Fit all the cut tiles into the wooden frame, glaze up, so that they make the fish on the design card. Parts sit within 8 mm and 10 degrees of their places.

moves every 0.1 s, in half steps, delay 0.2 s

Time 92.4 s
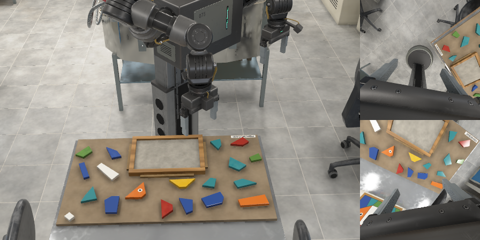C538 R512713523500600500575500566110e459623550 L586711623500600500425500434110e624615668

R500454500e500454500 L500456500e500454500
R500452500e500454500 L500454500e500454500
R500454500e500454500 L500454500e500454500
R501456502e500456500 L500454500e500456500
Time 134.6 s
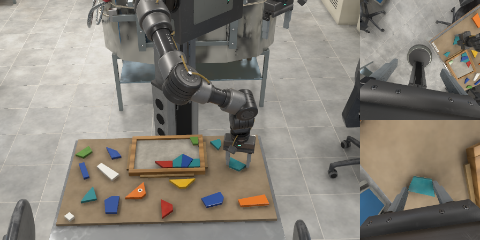C538 R550788554500600500402500520064e499688540 L586687623500600500425500434110e624590667

R498472501500498500500
R493464504500490500500
R484460512500478500500
R468464521500456500500
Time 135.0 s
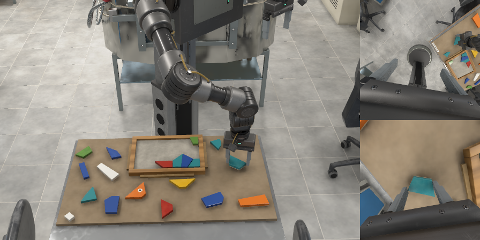C538 R549784554500600500402500519064e498686539 L587687623500600500425500434110e624590667

R454470530500436500500e474468483
R441480536500418500500
R432488541500406500500
R428494545501400502500
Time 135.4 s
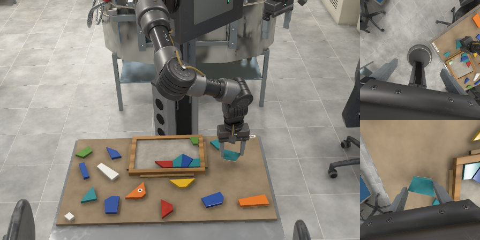C538 R542778558500600500401500485064e494681537 L586687623500600500425500434110e624590667

R429498544501402502500
R429500544500400500500
R428500545500400500500
R429500546500400500500e470500497
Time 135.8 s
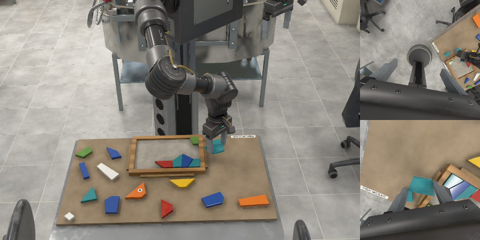C538 R528777567500600500433500426064e487678534 L586687623500600500425500434110e624590667

R429502544500400500500e473502500
R429504544500400500500
R429506544501402502500
R435508541501410502500
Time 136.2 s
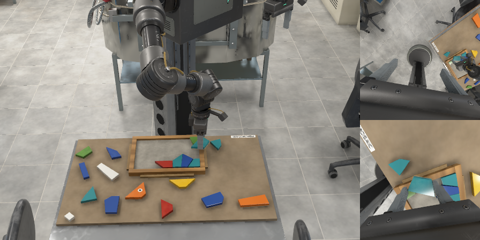C538 R512777577501600500504500400064e479679534 L586687623500600500425500434110e624590667

R445510535501422502500
R459508526500444500500
R475506517500464500500
R487502509500482500500
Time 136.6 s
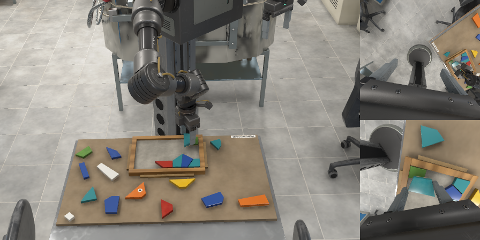C538 R502779583500600500552500415064e474683534 L586687623500600500425500434110e624590667

hold
hold
hold
R502504499
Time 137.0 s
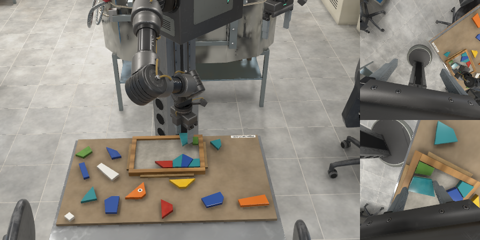C538 R500779585500600500562500421064e471684535 L586687623500600500425500434110e624590667

R502510499
R500516500
R498518501
R500518503
R500516503
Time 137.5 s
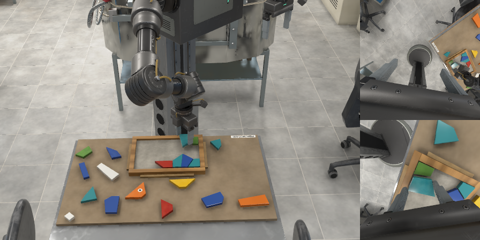C538 R500781585500600500561500421064e471685535 L586687623500600500425500434110e624590667

R501512502
R501506502500500500514
R501502502500500500508e507498499
hold
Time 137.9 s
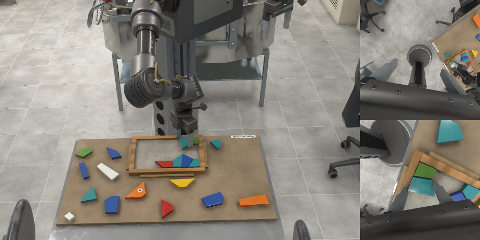C538 R500784585500600500561500421064e470688536 L586687623500600500425500434110e624590667

hold
R500498500
R500490500
R496482498
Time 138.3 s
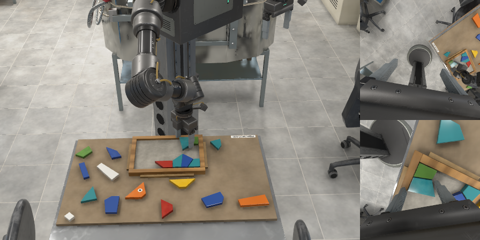C538 R500785585500600500561500421072e471688536 L586687623500600500425500434110e624590667

R489480491500506500500
R477482480500516500500
R456486462500530500500
R430490444500544500500
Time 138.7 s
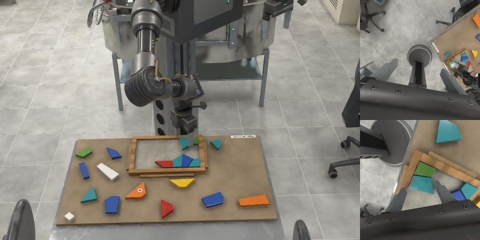C538 R499782584500600500561500420072e470686535 L587687623500600500425500434110e624590667

R408494426500556500500
R396496415500562500500e338442534
R392498411500566500500
R395498411499566498500
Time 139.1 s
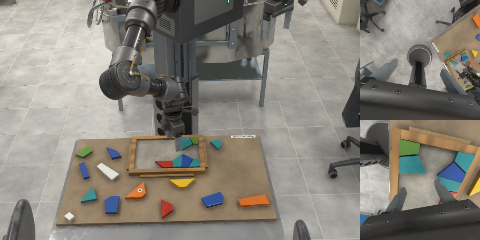C538 R487780574500600500536500407072e447679536 L587687623500600500425500434110e624590667

R395498411497568500500
R395498411498568501500
R395500411500566500500
R395500411500566500500
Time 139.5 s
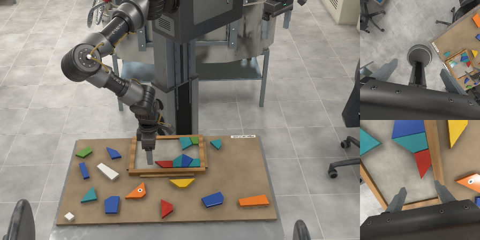C538 R463780554500600500485500401072e416666549 L586687623500600500425500434110e624590667

R392500411500566500500
R392500411498568501500
R394502412498566501500
R396504413498566501500
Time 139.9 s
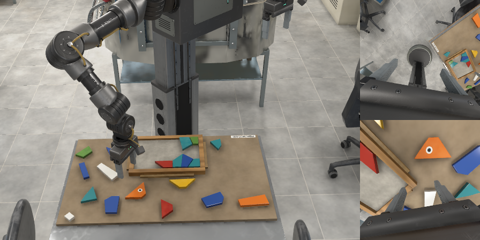C538 R444780538500600501447501415072e408663555 L586687623500600500425500434110e624590667

R405508419500560500500
R418508428500552500500
R441508448498538501500
R461504468498524501500
